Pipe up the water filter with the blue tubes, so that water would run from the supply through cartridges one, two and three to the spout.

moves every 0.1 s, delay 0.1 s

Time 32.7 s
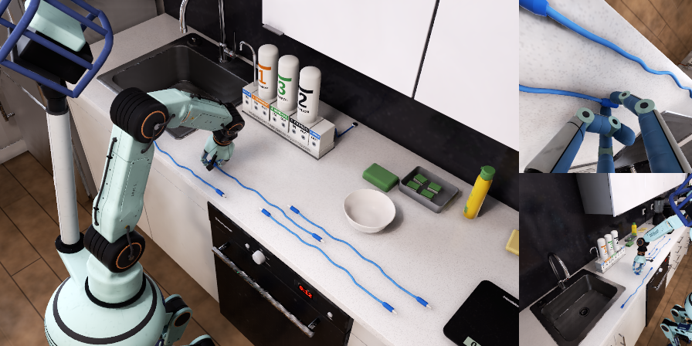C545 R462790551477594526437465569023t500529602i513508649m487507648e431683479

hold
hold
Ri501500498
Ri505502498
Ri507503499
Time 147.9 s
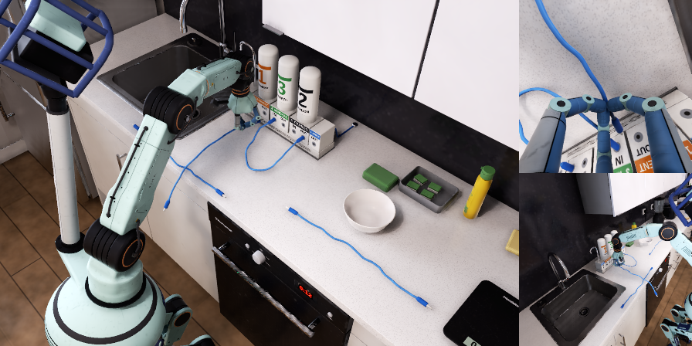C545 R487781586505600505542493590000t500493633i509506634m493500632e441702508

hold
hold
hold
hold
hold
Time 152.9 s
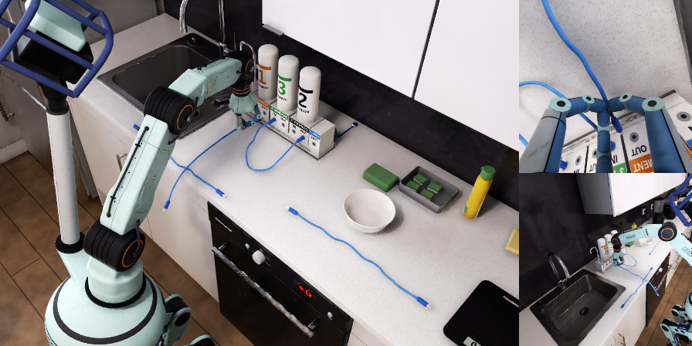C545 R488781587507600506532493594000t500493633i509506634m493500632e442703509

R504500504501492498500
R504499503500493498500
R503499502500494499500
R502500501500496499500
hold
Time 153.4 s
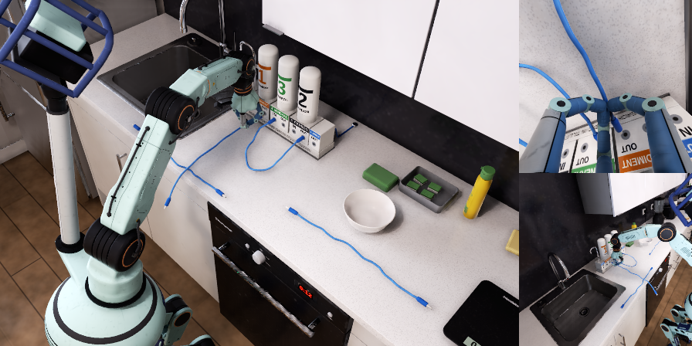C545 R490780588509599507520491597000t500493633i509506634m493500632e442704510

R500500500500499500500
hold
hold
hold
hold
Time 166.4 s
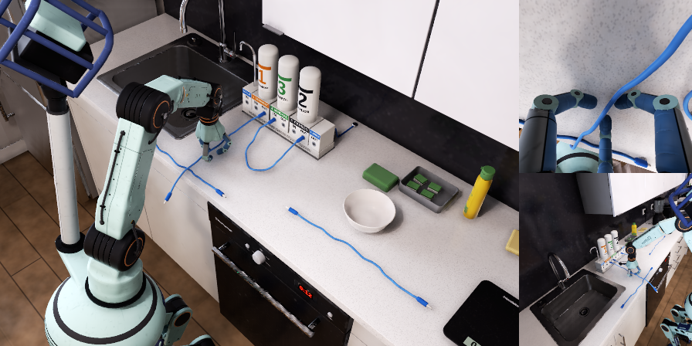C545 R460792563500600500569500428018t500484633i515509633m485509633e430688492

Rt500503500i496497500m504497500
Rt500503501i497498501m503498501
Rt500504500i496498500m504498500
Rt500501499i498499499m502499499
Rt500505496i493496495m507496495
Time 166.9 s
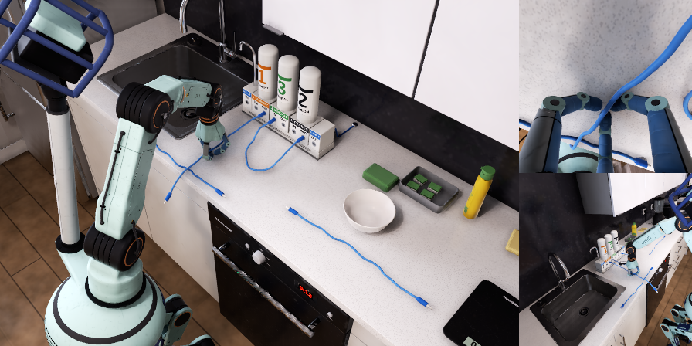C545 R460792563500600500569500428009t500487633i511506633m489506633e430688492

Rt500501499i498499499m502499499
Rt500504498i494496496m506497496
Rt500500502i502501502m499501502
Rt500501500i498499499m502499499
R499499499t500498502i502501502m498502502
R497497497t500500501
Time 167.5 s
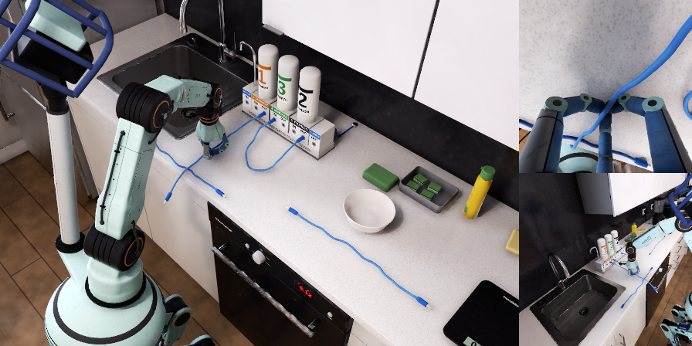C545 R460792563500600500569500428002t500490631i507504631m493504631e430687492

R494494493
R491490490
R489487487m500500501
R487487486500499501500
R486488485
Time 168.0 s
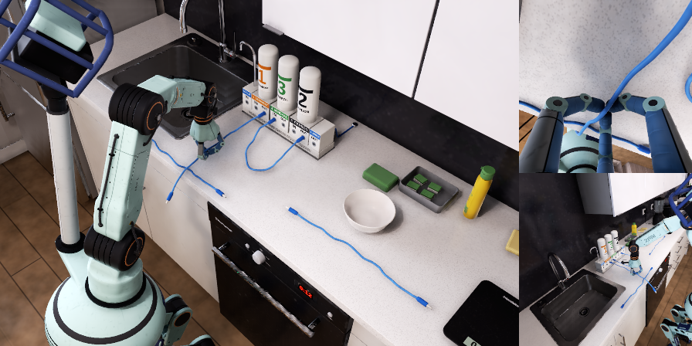C545 R455786557500600501570500428004t500490632i509505632m491505633e427684485

R486487484499498500500
R487487483499497500500
R485490481
R485492479500498500500m499499500
R485492480500498500500i499500500
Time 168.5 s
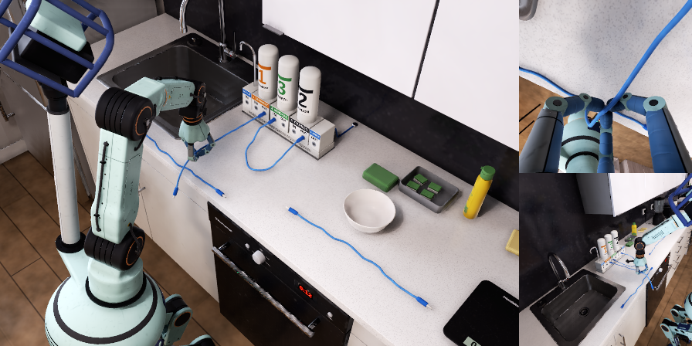C545 R447781548500600500572500431005t500489633i510505633m492506633e422679474

R486492481500498500500
R487493482500497501500
R486494481499497501500
R485495479499498500500
R485496480500498500500
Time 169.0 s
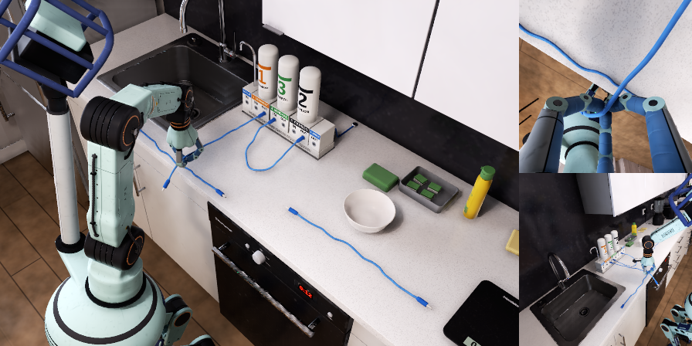C545 R440777538500600500575500434005t500490633i509505633m492505633e417677462

R486497481500498500500
R489499484500498500500
R492500489
R494500493
hold
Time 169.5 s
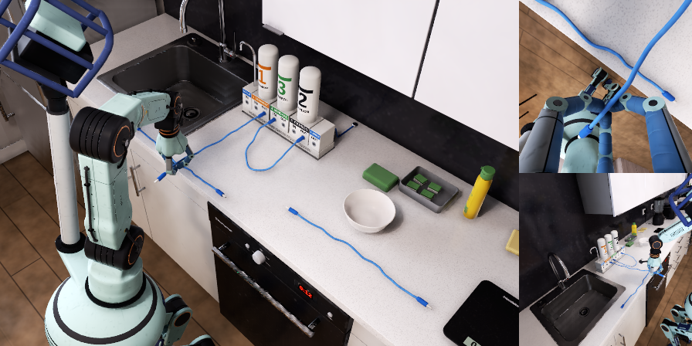C545 R434776530500600500577500436004t500490633i509505633m491505633e415676454

hold
hold
hold
R503500497500497500500
R507500493500495500500
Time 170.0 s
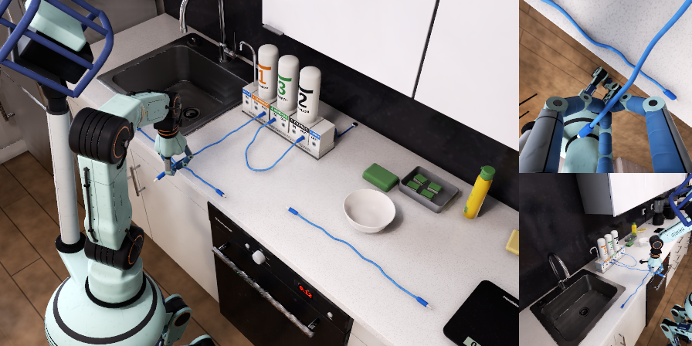C545 R434776530500600500578500438004t500490633i509505633m491505633e415676453

R513500490500492500500
R517500487500490500500
R520501486500488500500
R523501486500486500500
R524501487499486500500
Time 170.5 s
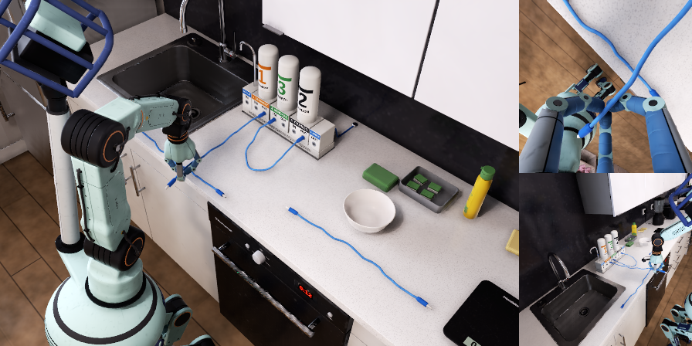C545 R444777523499600501589501454004t500490633i509505633m491505633e411676451

R523502488499486499500
R524502488500486499500
R525501487500486499500
R525500488500486500500
R525501489500486500500
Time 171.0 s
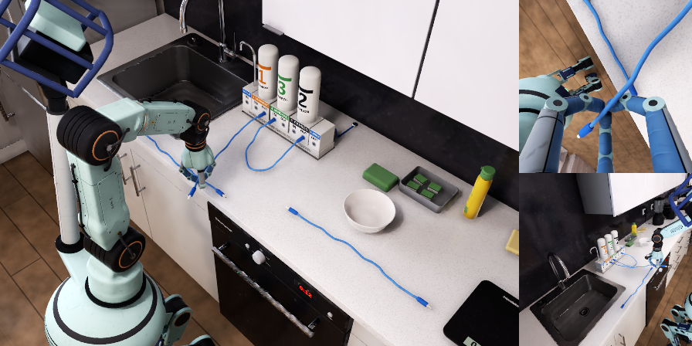C545 R457777516499600501598501479004t500490633i509505633m491505633e410676454

R527502490499486499500
R529504492499485499500
R529505495500485499500
R528506497500486499500
R527507498500486499500
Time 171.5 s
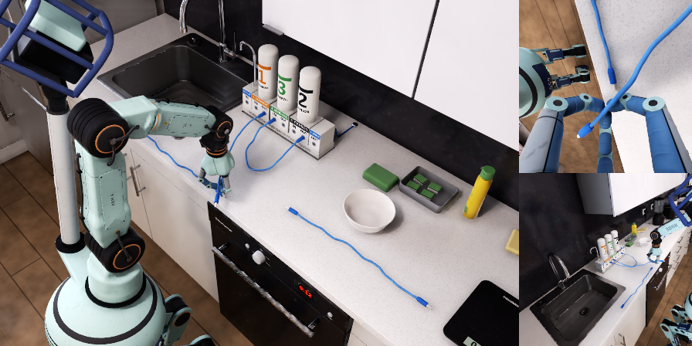C545 R472780512499600500600501506004t500490633i509505633m491505633e414676462

R527509498500486500500
R526510499500486500500
R525511501500486499500
R524512503500485499500
R523513505500485499500
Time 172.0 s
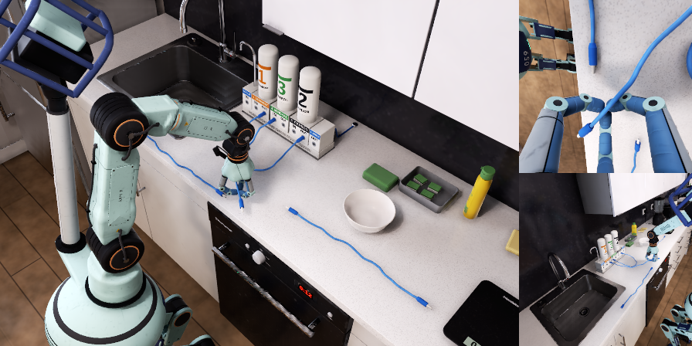C545 R486785512499600500594501533004t500490633i509505633m491505633e424679469

R519514505500487499500
R513514503500490499500
R508513502
R504511500500499500500
R502507500
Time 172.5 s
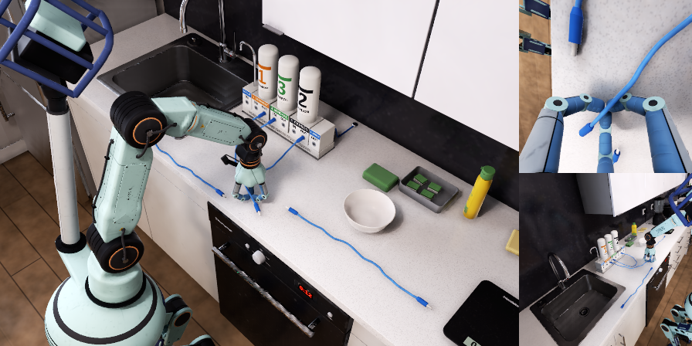C545 R493792513500600500589500546004t500490633i509505633m491505633e432682474

hold
R500500500
hold
Rt500494500i505503500m495503500
R500500500500502500500t500490500i508505500m492505500
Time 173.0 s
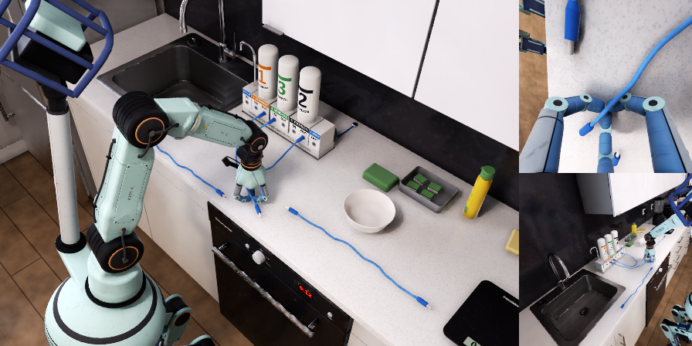C545 R493793513500600500589500546006t500489633i510506633m491505633e432682474

R501501499500504500500
R500501499500507500500m495503500
R500501500500509500500i502501500
R500501501500508500500
R500501500500506500500
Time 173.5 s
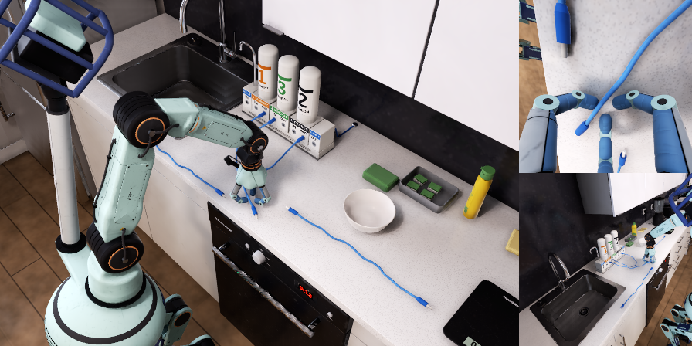C545 R493793513500600500594500535024t500480633i517510633m483510633e432682474

hold
hold
hold
R500499499
R501498498
R501498498
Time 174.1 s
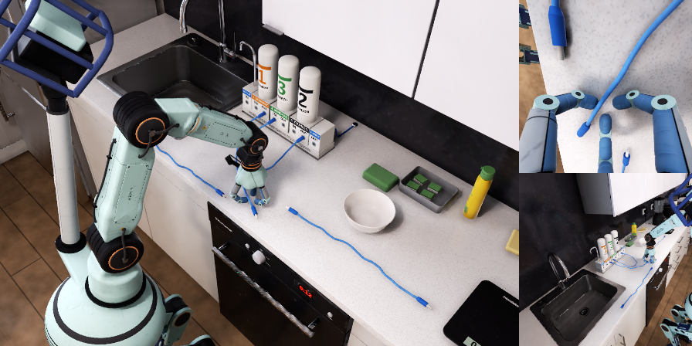C545 R493793513500600500595500533024t500480633i517510633m483510633e432682474

R500499498
hold
hold
hold
Rt500506500i496497500m504497500
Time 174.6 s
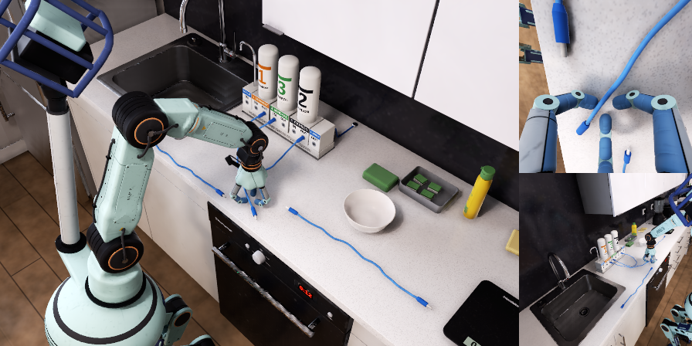C545 R493793512500600500595500533024t500480633i517510633m483510633e432682474

hold
Ri495497500m504498500
Rt500504500i495497500m505498500
Rt500504500i495498500m504498500
Rt500504500i495498500m504497500
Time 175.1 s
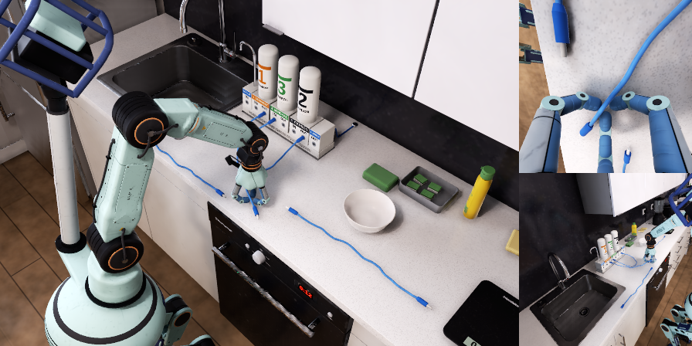C545 R493793512500600500595500533011t500486633i511506633m488507633e432682474

Rt500505500i495497500m504497500
Rt500505500i495497500m504497500
Rt500505500i495497500m505497500
Rt500506499i495497499m506497499
Rt500501499i494496499m506497499
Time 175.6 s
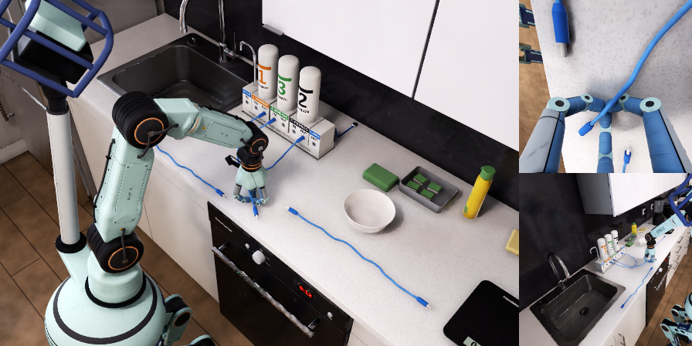C545 R493793512500600500595500533000t500492634i506504634m492504634e432682474

Rt500499499m506496498
Rt500502498i497498497m503498497
Rt500506497i494498495m506497495
Rt500507496i493497493m507497493
Rm507497494
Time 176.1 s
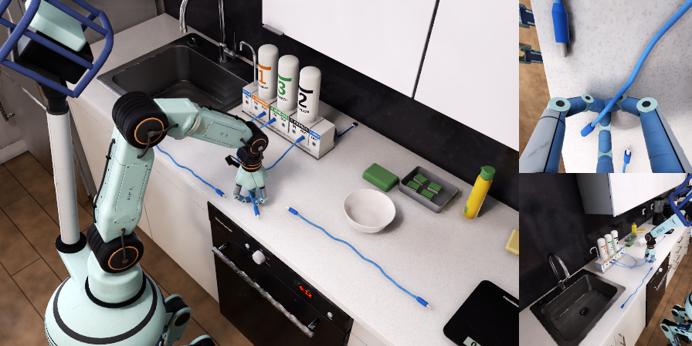C545 R493793512500600500595500533000t500493634i506502635m493503634e432682474

hold
Ri493497495
hold
hold
R500501499t500503498i496498496m504498496
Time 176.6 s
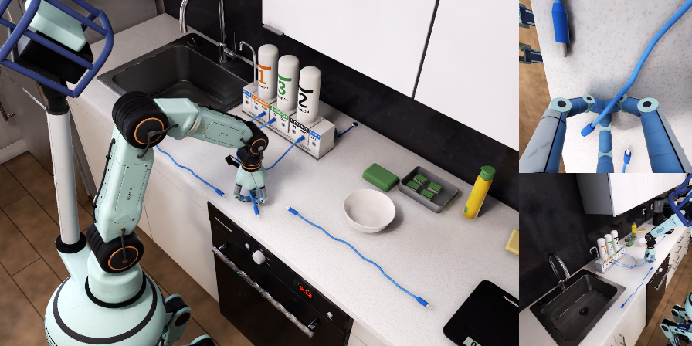C545 R493793512500600500595500533000t500494633i505502634m494503634e432682474

R499502499t500493499i505504498m495504498
R498502499t500483501i516510499m485509499
R498501500t500482501i519511500m482511500
Rt500484501
Rt500491499
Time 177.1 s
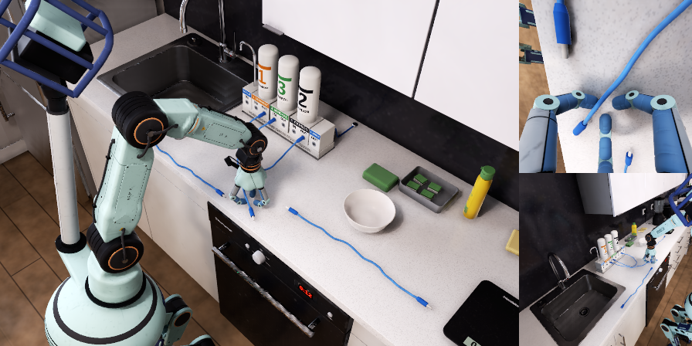C545 R492794512500600500595500533033t500476633i521512633m478512633e432682474

Rt500493499
Rt500497500
Rt500499500
Rt500501500
Ri496498500m503498500
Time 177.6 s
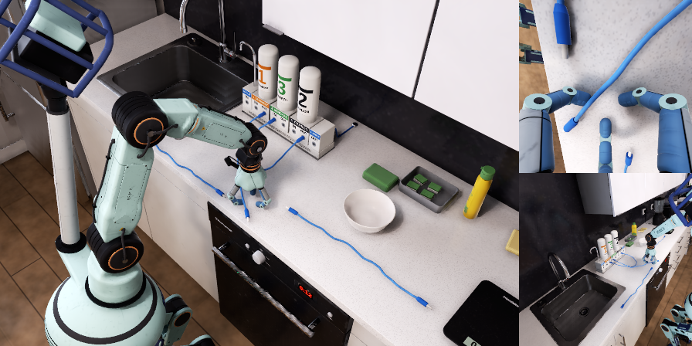C545 R492794512500600500595500533042t500470633i524514633m475514633e432682474

R500498500500501500500t500512500i489494500m511494500
R501496501499502500500t500513500
R502494502499502499500t500512500i489494500m511494500
R502492502500503499500t500509499i495497499m505497499
R502489502t500508499i495497499m505497499
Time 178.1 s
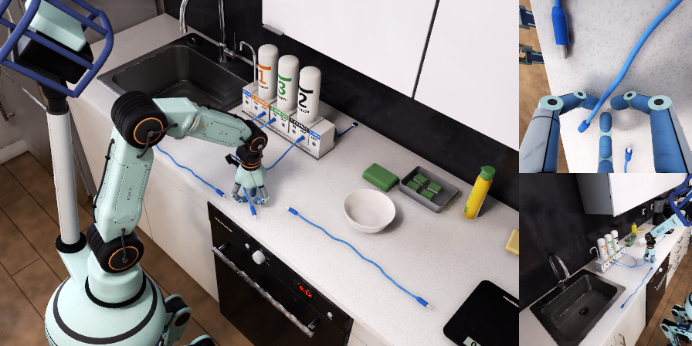C545 R493791513501600499596500529014t500484633i512507633m487508633e431682473

R503488502t500498499i497498498
R503489502t500500498i492495496m508495496
R502491502t500500499i499499499m501499499
R501493502t500507498i495497497m504497497
R501494502t500509496i493496494m507496494
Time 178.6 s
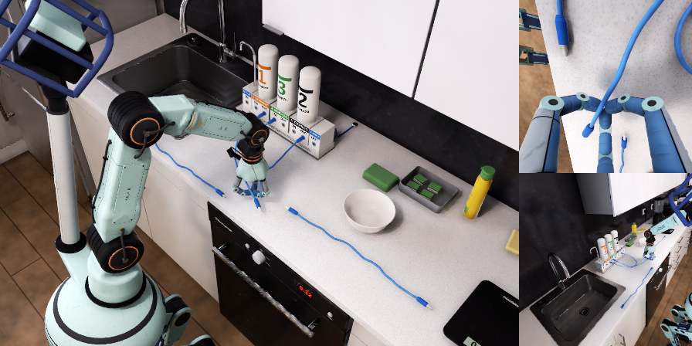C545 R494786514501600500596500529004t500488631i507504631m492504631e430681473

Rt500500502i501501502m499501502
R500499500t500499501i499500501m501500501
Rt500499502i503502503m498502503
hold
hold
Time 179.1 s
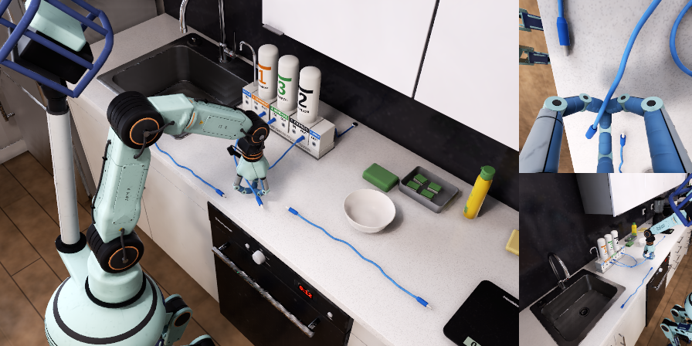C545 R494785514501600500596499529003t500490632i508504632m492505632e429681472

hold
hold
Rt500499502i498499500m502499500
Rt500505504i495498501m504497501
Rt500505504
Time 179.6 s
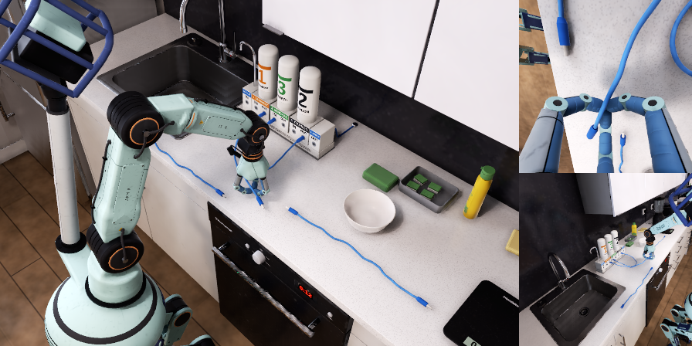C545 R494785514501600500596500529002t500490634i508504633m493504633e429681472

Rt500505504i495498501m504498501
Rt500506501i496498500m505498500
Rt500505500i496497500m505498500
Rt500504500i496497500m504497500
Ri496497500m504497500
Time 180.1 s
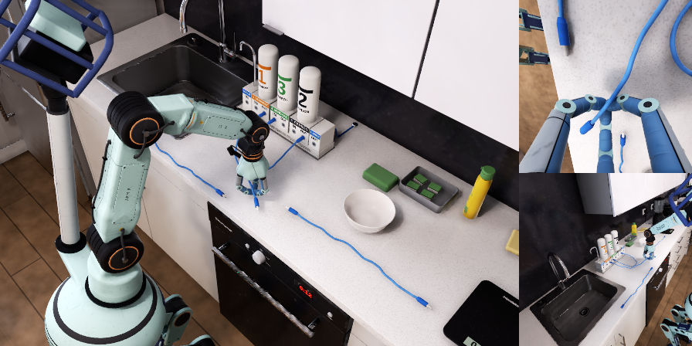C545 R494785514501600500596500529000t500494640i507504637m494504637e429681472

Ri496497500m504497500
Ri496497500m504497500
Ri496497500m504498500
Rt500503500i496498501m503498501
Rt500502501i497499501m502499501
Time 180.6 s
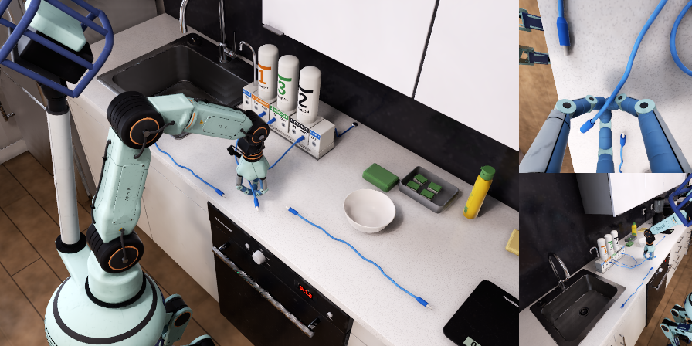C545 R494785514501600500596500529000t500494642i506503641m494503641e429681472

Rt500500502i499499501m501499501
Rt500499503i500500502m500499502
Rt500497503m500499502
Ri501500502m500500502
Ri502501502m499501502
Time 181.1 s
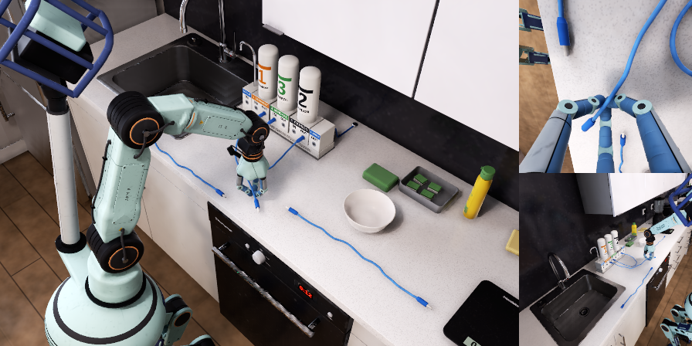C545 R494785514501600500596500529001t500490646i506504644m493504645e429681472

Ri502501502m498501502
hold
hold
hold
Rt500506498i495497498m504497498
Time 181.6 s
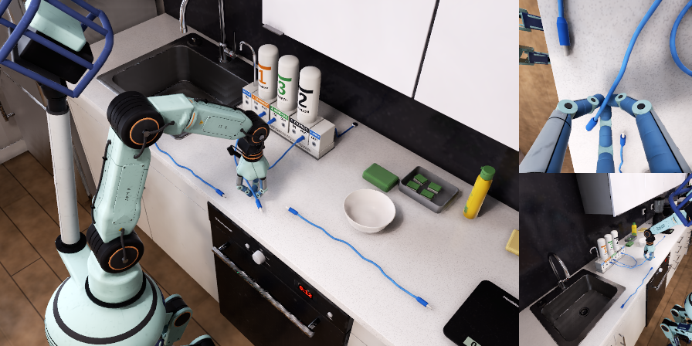C545 R494785514501600500596500529004t500490647i508505646m492505647e429681472

Rt500508497i494496496m506496496
hold
hold
Ri496498498
hold
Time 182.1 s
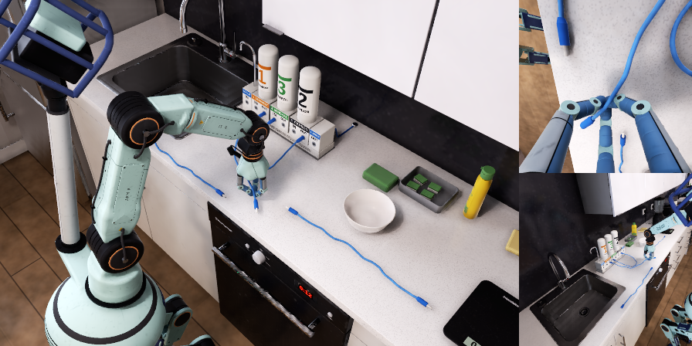C545 R494785514501600500596500529000t500494645i506504644m494504645e429681472

hold
hold
hold
R500498501500498500500
R499496503499494500500
R499495504499491500500
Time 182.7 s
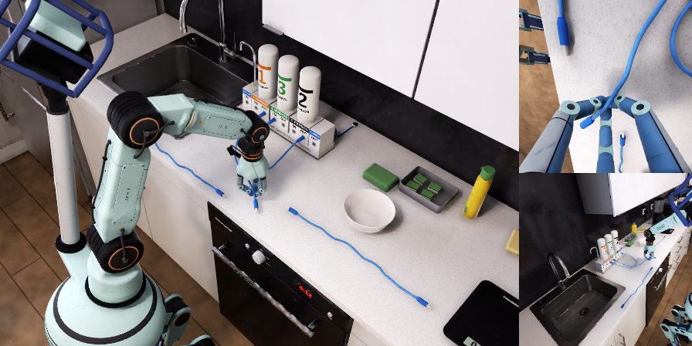C545 R494784514501600500595500531000t500494645i506504645m494504645e429681472

R499495505499488500500
R499493506499485500500
R499492507499484500500
R499492507499484500500
R500493507499484500500
